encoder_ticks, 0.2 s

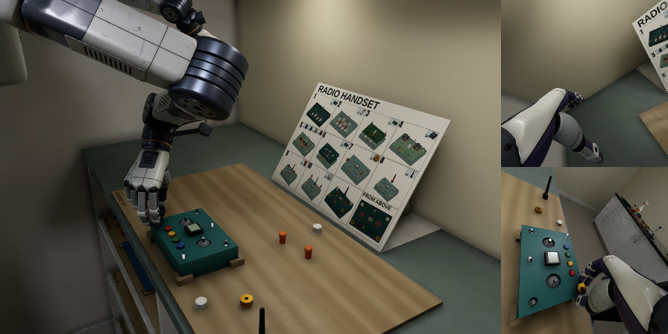R joints 61 34 -106 108 79 -98 -142, 304 -188 67, -1 1 -100, -72 -69 0, 23, tips 15 28 125, 24 65 125, 6 66 126, -10 40 66, -21 39 60. L joints 94 37 -107 90 -122 56 -113, 664 167 268, 0 0 -100, -100 1 0, 96, tips 15 12 123, 21 -106 124, 4 -106 125, -13 -106 122, -28 -104 102. Torso joints 892. Base. Camera 21 -934 509, 53 75 -39, 82 -58 0
2742,2436,844,3278,2942,931,428,23,15,28,125,24,65,125,6,66,126,-10,40,66,-21,39,60,3112,2469,832,3069,659,2681,758,96,15,12,123,21,-106,124,4,-106,125,-13,-106,122,-28,-104,102,892,0,0,2048

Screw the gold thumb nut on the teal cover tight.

2817,2366,699,3345,2824,914,265,23,15,28,125,24,66,125,6,66,126,-10,40,66,-22,39,59,3113,2469,832,3070,660,2681,757,96,15,12,123,21,-106,124,4,-106,125,-13,-106,122,-28,-104,102,891,0,0,2048
